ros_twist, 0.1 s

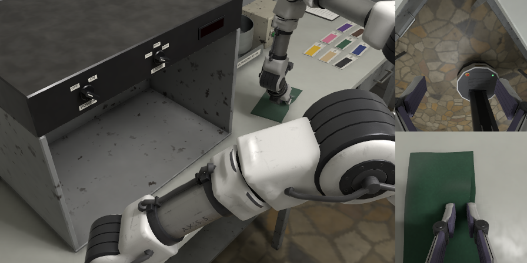R 204 -681 872, -40 -51 -76, -82 57 5, 17. L 680 247 1120, 0 0 -100, 0 -100 0, 96. Camera 595 554 1800, -4 -75 -66, -100 5 1

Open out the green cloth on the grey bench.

right_twist: {linear: {x: -0.001, y: -0.012, z: 0.029}, angular: {x: -0.07, y: -0.07, z: 0.01}}
right_gripper: {position: 0.056}
left_twist: {linear: {x: 0.000, y: -0.001, z: 0.000}, angular: {x: 0.00, y: 0.00, z: 0.00}}
left_gripper: {position: 0.096}
